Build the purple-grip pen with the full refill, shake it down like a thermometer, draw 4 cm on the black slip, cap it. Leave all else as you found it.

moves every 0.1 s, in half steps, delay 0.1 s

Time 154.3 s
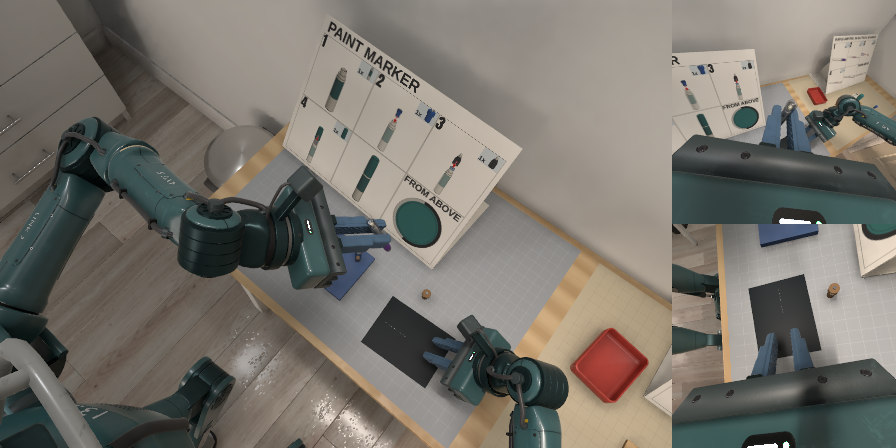C566 R540708288454582534560500580020e549663196 L514634312585547522525501403010e416639345

hold
Re499490501 L513534496499498507500e511504497
L527568490496498513500
L538592482494496517500
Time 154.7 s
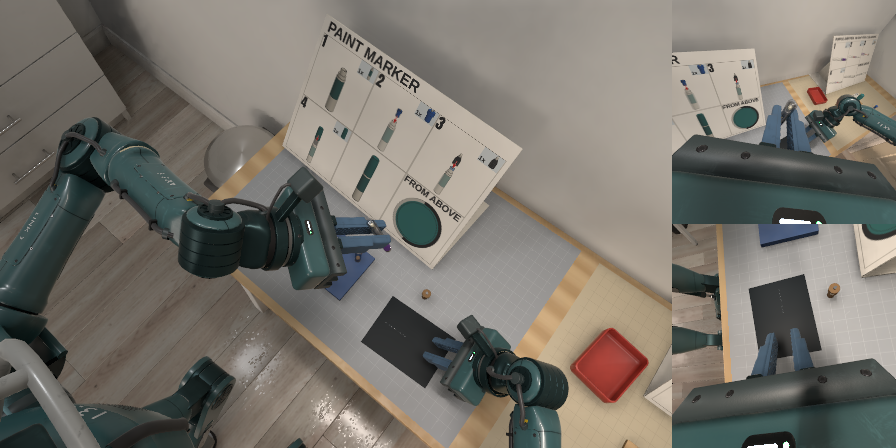C566 R540708288454582534560501580020e549662196 L516638312584550523526501403010e418640344

L540600480494496517500
L538596476494496517500
L535594476493496518500e541524476
L535592476493496521500
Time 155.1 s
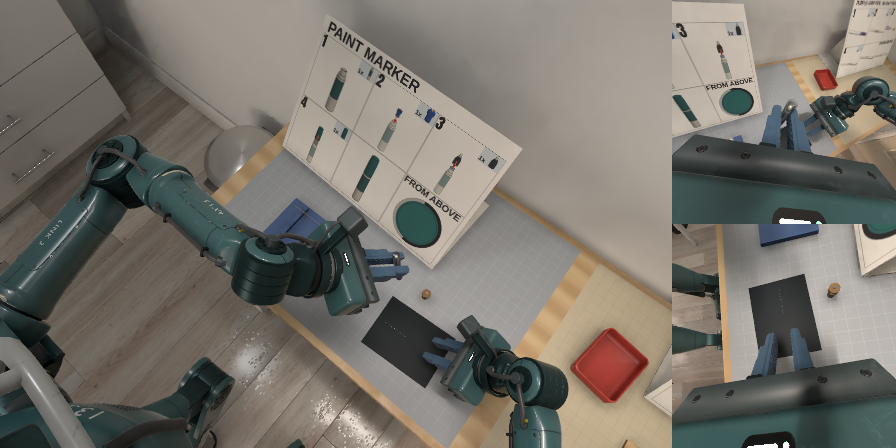C566 R540708288454582534560501580020e549662196 L524658307576561523528500404010e427647340

L533590476494496520500
L534592475493496518500
R500504500 L537590475493496518500
R500520500 L533590476494496517500
